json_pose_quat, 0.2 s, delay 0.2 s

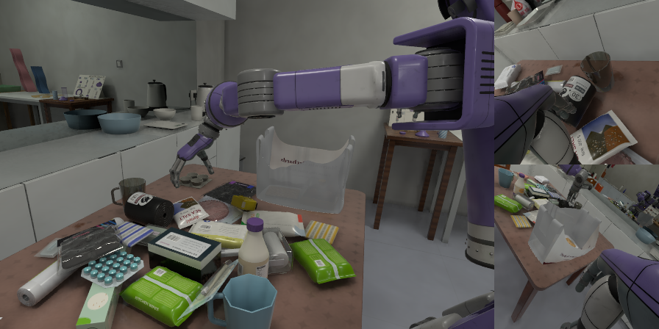R 481 -364 304, -5 2 -100, 36 93 0, 31, tips 15 15 124, 15 79 125, 6 43 74, -10 40 66. L 566 483 133, 9 -14 -99, 2 -99 14, 96, tips 15 12 123, 21 -106 124, 4 -106 125, -13 -107 122. Base. Camera -292 747 465, 84 -44 -31, -45 -89 4
{"right": {"position": [0.481, -0.364, 0.304], "rotation": [0.025, -0.182, -0.983, -0.005], "gripper": 0.031, "thumb": [0.015, 0.015, 0.124], "index": [0.015, 0.079, 0.125], "middle": [0.006, 0.043, 0.074], "ring": [-0.010, 0.040, 0.066]}, "left": {"position": [0.566, 0.483, 0.133], "rotation": [0.071, 0.997, 0.012, 0.043], "gripper": 0.096, "thumb": [0.015, 0.012, 0.123], "index": [0.021, -0.106, 0.124], "middle": [0.004, -0.106, 0.125], "ring": [-0.013, -0.107, 0.122]}, "base": [0.000, 0.000, 0.000]}

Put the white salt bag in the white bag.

{"right": {"position": [0.481, -0.364, 0.303], "gripper": 0.032, "thumb": [0.015, 0.014, 0.124], "middle": [0.007, 0.043, 0.074]}, "left": {"position": [0.580, 0.490, 0.082], "rotation": [0.069, 0.997, 0.009, 0.043], "thumb": [0.015, 0.013, 0.123], "ring": [-0.013, -0.106, 0.121]}}
